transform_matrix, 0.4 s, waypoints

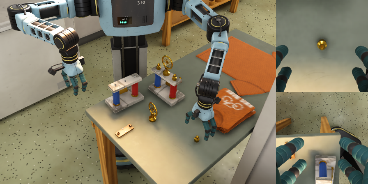R 436 -281 240, 0 0 -100, -87 -49 0, 49, tips 19 -33 131, 19 33 131, -19 32 131, -19 -32 131. L 599 213 90, 0 0 -100, 89 46 0, 95, tips 18 55 131, 19 -56 132, -19 -56 132, -19 56 131. Base. Camera 1320 -154 985, -73 11 -67, 15 99 0
right matrix: 0.490 -0.872 -0.003 0.436 -0.872 -0.490 -0.001 -0.281 -0.001 0.003 -1.000 0.240; gripper: 0.049; thumb: 0.019 -0.033 0.131; index: 0.019 0.033 0.131; middle: -0.019 0.032 0.131; ring: -0.019 -0.032 0.131
left matrix: -0.460 0.888 -0.001 0.599 0.888 0.460 -0.001 0.213 0.000 -0.002 -1.000 0.090; gripper: 0.095; thumb: 0.018 0.055 0.131; index: 0.019 -0.056 0.132; middle: -0.019 -0.056 0.132; ring: -0.019 0.056 0.131
base: 0.000 0.000 0.000

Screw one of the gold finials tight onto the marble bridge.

right matrix: 0.490 -0.872 -0.003 0.436 -0.872 -0.490 0.000 -0.281 -0.001 0.003 -1.000 0.240; gripper: 0.050; index: 0.019 0.032 0.132
left matrix: -0.460 0.888 -0.001 0.599 0.888 0.460 0.000 0.212 0.000 -0.001 -1.000 0.068; gripper: 0.063; thumb: 0.018 0.037 0.131; index: 0.019 -0.039 0.131; middle: -0.019 -0.041 0.131; ring: -0.019 0.039 0.131
